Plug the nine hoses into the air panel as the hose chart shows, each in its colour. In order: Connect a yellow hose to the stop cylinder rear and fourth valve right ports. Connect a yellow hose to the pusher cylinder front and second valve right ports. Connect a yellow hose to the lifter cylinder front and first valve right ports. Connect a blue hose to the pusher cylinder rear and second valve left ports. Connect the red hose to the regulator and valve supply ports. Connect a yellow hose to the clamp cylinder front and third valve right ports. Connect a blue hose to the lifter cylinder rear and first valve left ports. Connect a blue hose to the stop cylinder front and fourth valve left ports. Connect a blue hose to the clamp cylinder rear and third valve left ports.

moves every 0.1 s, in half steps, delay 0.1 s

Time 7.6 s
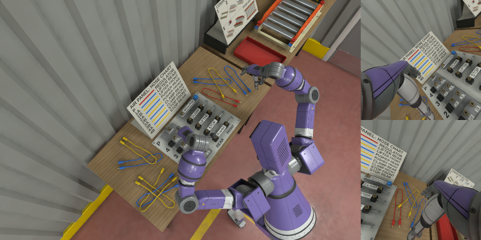C565 R591805448500600500443500582096t515488623i521606624m504606625r487607622e664802421 L503806362500600500558500418096t515512623i521394624m504394625r487393622e501806286

hold
Lm500502500
Li498500500m500519499r500511501
Li496500500m500544485r500542494
Li495500500m502556462r502564467
Li496500500m502543456r503553448
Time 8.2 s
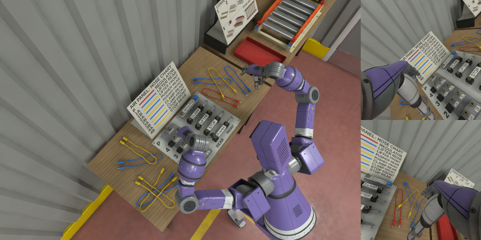C565 R591804448500600500443500582096t515488623i521606624m504606625r487607622e664802421 L503806362500600500558500418087t515512623i518395624m504426619r487420621e501806286

Lm502520467r503526454
Lr501504475
Lm500502493r500500492
Lm500500495r500499496
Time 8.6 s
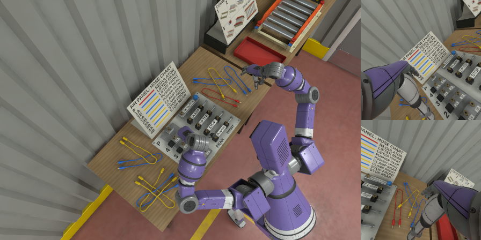C565 R591804448500600500443500582096t515488623i521606624m504606625r487607622e664802421 L503806362500600500558500418071t515512623i515395624m506457578r490460569e501806286

Rm500498500 Lr500500498
Ri498500500m500481499r500489501
Ri496500500m500456485r500458494
Ri495500500m502444462r502436467
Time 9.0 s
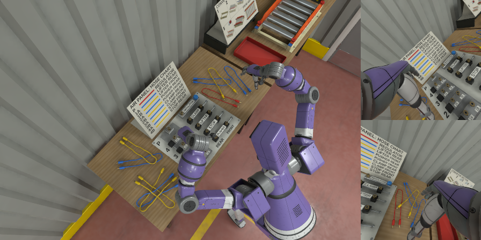C565 R591805448500600500443500582096t515488623i520606624m504596625r487601622e664802421 L503806362500600500558500418072t515512623i515395624m506457574r490460566e501806286

Ri496500500m502457456r503447447
Rm502480467r502475456
Rr501495477
Rm500498493r500499493
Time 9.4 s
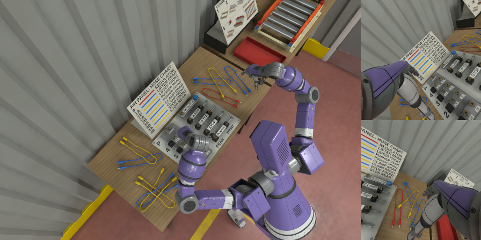C565 R591804448500600500443500582071t515488623i516605624m506544580r490540573e664802421 L503806362500600500558500418072t515512623i515395624m506457574r490460566e501806286

Rm500500495r500500495
R500494500r500501496 L500494500e496504512
R501478498e492492503 L501480498e492504525
R501462498e487480503 L501464498500500500500e491496536
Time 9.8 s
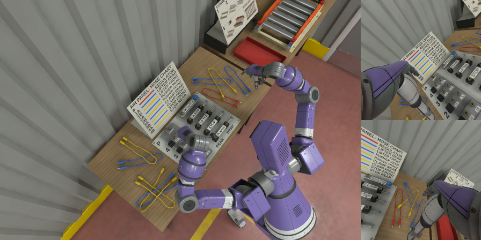C565 R591803448500600500443500582071t515488623i515605624m506543574r490540567e664801420 L503805361500600500558500418072t515512623i515395624m506457574r490460566e500806287

R501452498e488468501 L501452498e495486538
R501446498502500501500e488460496 L500446500e499476538
R500448500e488460496 L500448500e503468526
R499456502e490464497 L499456502e503464513
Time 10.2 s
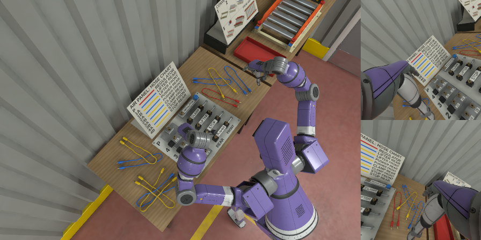C565 R591793447499600501442499582071t515488623i515605624m506544574r490540566e662795420 L503794361500600500558500418072t515512623i515395624m506457574r490460566e499804295

R499466502498500499500e496466498 L499466502e503464499
R499486502e500482500 L499486502e501478494
R499500502
R499502502
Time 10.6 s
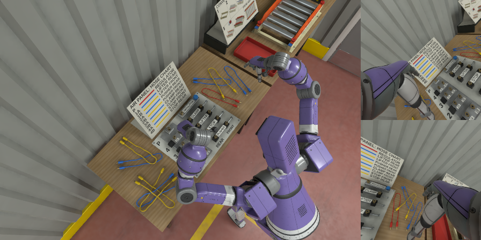C565 R591787448500600500442500582071t515488623i515605624m506544574r490540566e661789420 L503789361500600500558500418072t515512623i515395624m506457574r490460566e500797295

hold
hold
hold
R498500499
R495502497498500504500
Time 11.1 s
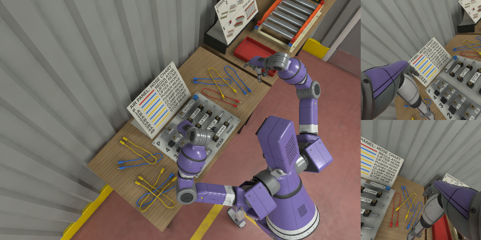C565 R591787448500600500443500582071t515488623i515605624m506544574r490540566e660789420 L503789361500600500558500418072t515512623i515395624m506457574r490460566e500797295

R490504493494500508500
R485504486489498513500e509500500
R477506480485498517500e512498499
R473506473480500522500e513504500
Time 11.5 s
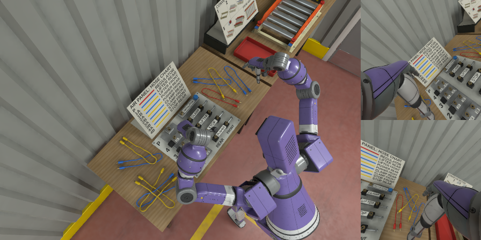C565 R589788446495600496442500582071t515488623i515605624m506544574r490540566e661790420 L503789362500600500558500418072t515512623i515395624m506457574r490460566e500797295

R468508466473500527500e514512503
R464504460467500531500e517510502
R462500450459502533500e522508500
R461496443451504536500e522508500
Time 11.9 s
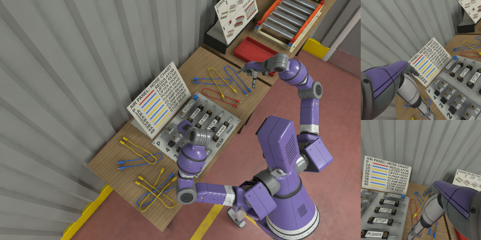C565 R581789439476595478442504581071t515488623i515605624m506544574r490540566e664791421 L503789362500600500558500418072t515512623i515395624m506457574r490460566e500797295

R462488437441506538500e527514500
R466478434430508537500e527516500
R472468435421510537500e530516499
R477456438409512535500e533514496
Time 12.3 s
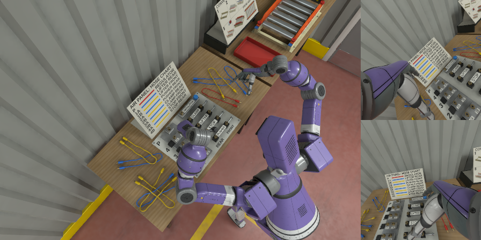C565 R573786424453569446442522578071t515488623i515605624m506544574r490540566e669793420 L503789361500600500558500418072t515512623i515395624m506457574r490460566e500797295

R484444447397514532500e536516495
R492436462390516528500e533518496
R498430481378518525500e536522495
R505430507372518519500e537522494
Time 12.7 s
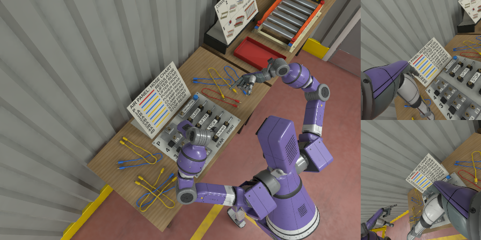C565 R568772412436506423440557555071t515488623i515605624m506544574r490540566e676796420 L503789361500600500558500418072t515512623i515395624m506457574r490460566e500797295

R511434532361518516500e538522492
R516448557357516514500e538520490
R521460580353514512500e539520488
R526470591363514515500e532516489
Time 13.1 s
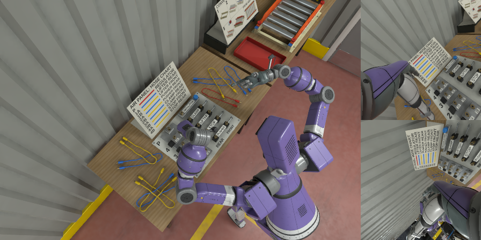C565 R570756419432437463434575494071t515488623i515605624m506544574r490540566e683800418 L503789361500600500558500418072t515512623i515395624m506457574r490460566e500797295

R530474593381516519500e524514492
R531472591401522525500e517506493
R531472582424526523500
R529480572439530515500
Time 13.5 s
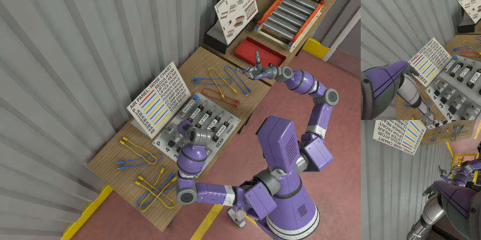C565 R576749441443426535422537449071t515488623i515605624m506544574r490540566e689803416 L503789361500600500558500418072t515512623i515395624m506457574r490460566e500797295

R528490561445530507500e497498501
R523508547451526496500e496504503
R516532535452520485500e496504503
R511552523448514479500e497498501
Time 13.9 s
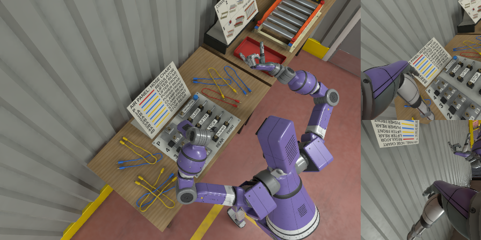C565 R582748456457446572411513457071t515488623i515605624m506544574r490540566e689803416 L503789361500600500558500418072t515512623i515395624m506457574r490460566e500797295

R506564510444506477500e497498501
R507576499440502477500e497500501
R508584488436498475500e500500500
R512582477435496474500e500498500
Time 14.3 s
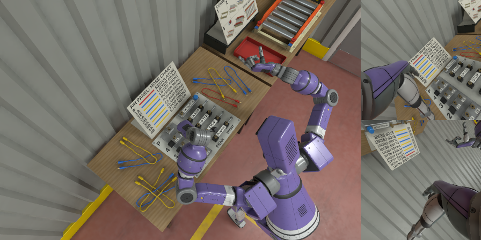C565 R584763459457486589410510458071t515488623i515605624m506544574r490540566e689803416 L503789361500600500558500418072t515512623i515395624m506457574r490460566e500797295

R514578467438494476500
R516572459442494478500
R519564453446494478500
R520552454452494479500
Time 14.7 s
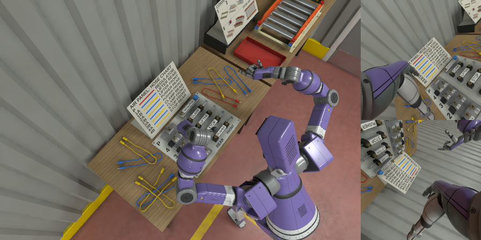C565 R587782452455533583413505451071t515488623i515605624m506544574r490540566e689803416 L503789361500600500558500418072t515512623i515395624m506457574r490460566e500797295

R520542454459492480500
R519534458466492483500
R515526465474494485500
R514520471479496488500
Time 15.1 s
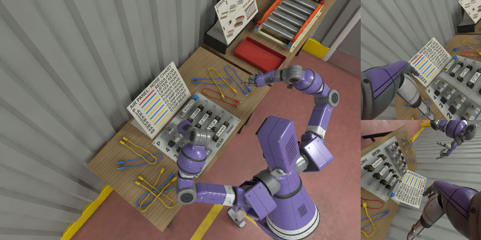C565 R591792442457561566416501445071t515488623i515605624m506544574r490540566e690803416 L503789361500600500558500418072t515512623i515395624m506457574r490460566e500797295

R511512478484496492500
R506508487491498496500
hold
R501502498498500499500
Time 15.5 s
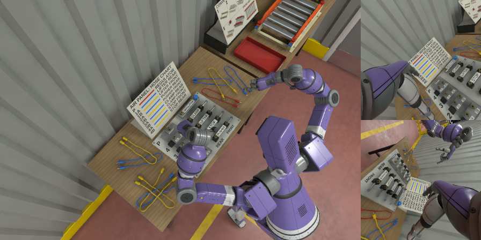C565 R594796437460571558418500443071t515488623i515605624m506544574r490540566e690803416 L503789361500600500558500418072t515512623i515395624m506457574r490460566e500797295

R500500500
hold
Rt500502501i500494502 Lt500498501i500506502
Rt500507502i500488502 L499500502501502498500t500493502i500512502
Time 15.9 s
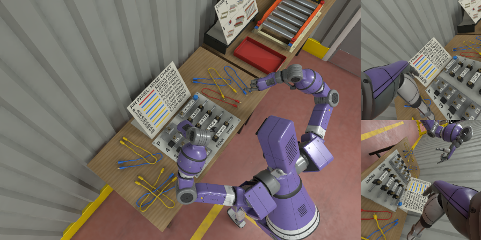C565 R594796437460572557418500443071t515488623i515605624m506544574r490540566e689802416 L503789361500600500558500418072t515512623i515395624m506457574r490460566e500797295

R499500502501504498500t500512501i500484501 L501500503503504495500t500488501i500516501e500500491
R498500504503508499500t500513501 L503500504506506487500t500487501e499502479
R498500504502510501500t500510500i500491499 L502500505512508481500t500490500i500509499e499502475
R498500508502512501500i500489500 L505504509514512476500i499511500e498508468
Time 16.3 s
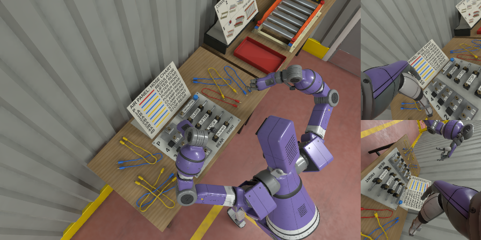C565 R594796437463572559416501446050t515501626i515589625m506544574r490540566e689802416 L503789362506600503555499416052t515501625i515411625m506457574r490460566e500797294

R498500513502514501500t500504498i500487500 L508508515516516472500i499513500e497514474
R497498516502516501500t500509499i500488500 L511512519517516470500t500498498i500512500
R496500518502516501500t500511500i500488500 L514514522517514470500t500493499i500512500
R496500518502516501500t500512500i500494500 L515514523515514470500t500490500i500505500
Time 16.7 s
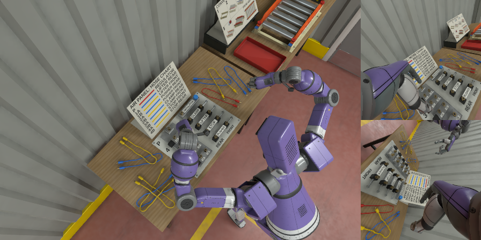C565 R594796440469571563410500455035t515509624i515575625m506543574r490540566e689802416 L506791366527596513545499411039t515495625i515425625m506457574r490460566e499800289

R496500518502516501500t500511500i500496500 L514516525515516470500t500489500i500505500
R496500518502516501500t500510500i500496500 L514518525513516469500t500489500i500504500
R495500520502516501500t500506500i499499500 L514518525513514469500t500489500
R496500518502514501500t500506499i500490498r500500499 L514516525511514470500t500489500
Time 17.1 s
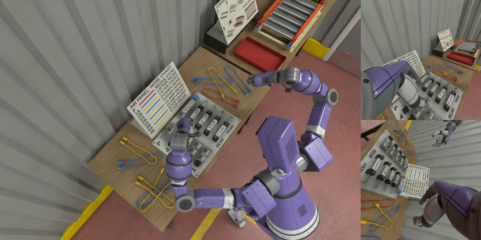C565 R593796444476570567406500466019t515522624i516569625m506543574r490540566e687801416 L510794371549585517535499406023t515482624i515431625m506457574r490460566e498806288

R497500516502514501500t500499500i500499500r501500500 L514514522509514473500t500493499i501510498r500500499
R498500513502512501500t500503500r501500500 L512512517508510479500t500500499i500501500
R500500509t501512497i502490497m500500499r500500499 L506508510504506487500t500499500i500502500
R500500504500504500500t500500501i499501500m500500501r499500500 L503502504502504492500i499496501
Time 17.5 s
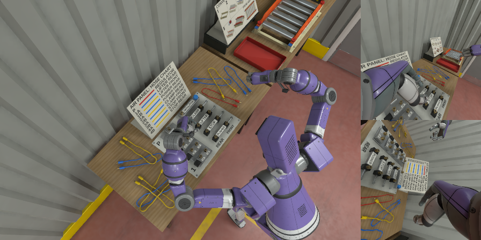C565 R592796448482569570403500475015t515524624i516566625m506543574r491540566e685800417 L514796376564575518527500404013t515475624i516437625m506457574r490460566e498811289

R499500502500502500500t500501500i500499500 L501500503r500500501
Rt499496502i498507502m500500501r500500501
Lt500499500
Li500499500
B502502505
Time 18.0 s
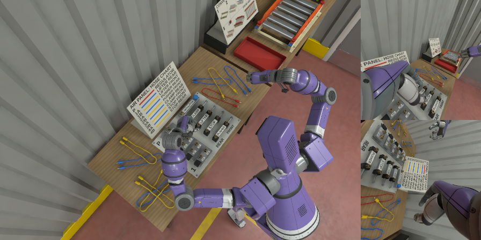C565 R592796448483569570403500476012t515527625i515565625m506543575r490540566e685800417 L514796376566573517525499403013t515474624i515434626m506457574r490460566e498812290

Ri500501500 B506507514
B511513526
B516519538
B520525549
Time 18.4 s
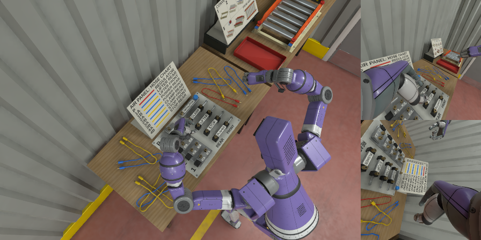C565 R584796447480569569404500472013t515527625i515566625m506543575r490540566e677800420 L508796372565573519529499404013t515473624i515434626m506457574r490460566e495812285

B523529557
B526533565
L498502499 B528536571
R498500499 B529538575
